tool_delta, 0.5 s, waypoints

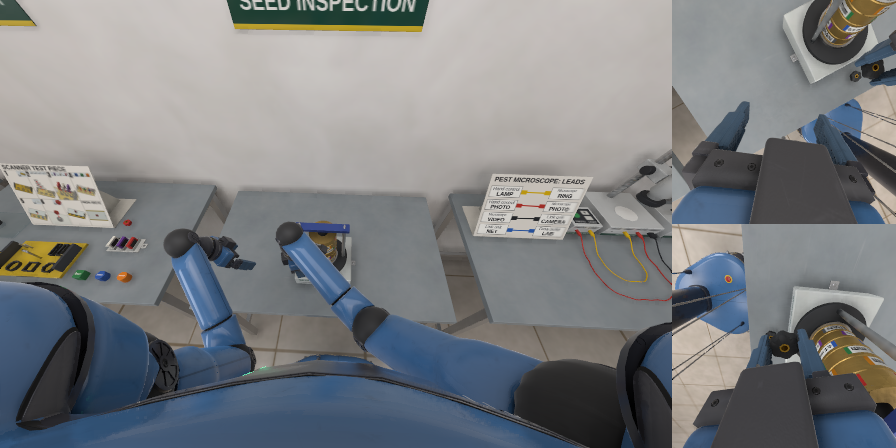R -128 745 341, 0 100 1, -23 -1 97, 39. L -321 684 358, 28 91 31, 75 0 -66, 94. Base. Camera 1719, 0 81 59, 100 0 0

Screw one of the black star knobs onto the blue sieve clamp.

R492551429495496431490 L500500500 B500500500
